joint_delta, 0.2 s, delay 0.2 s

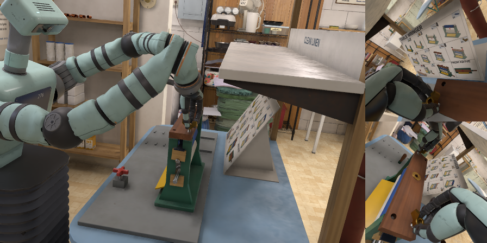R joints 97 33 -15 52 117 -125 8, 658 -121 258, 1 3 -100, 34 94 3, 8, tips 13 28 105, 19 50 106, 4 46 105. L joints 129 42 -90 73 131 -133 154, 621 129 256, 1 4 -100, -59 -81 -4, 9, tips 13 -27 104, 18 -48 105, 4 -49 105. Torso joints 155. Base. Camera 745 -881 504, -13 94 -30, 98 16 8

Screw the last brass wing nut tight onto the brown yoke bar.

R498501500502500500500492t503516495i498486495m500499499 L499500500500499501499491t501487496i499509497m500505498 B500500500
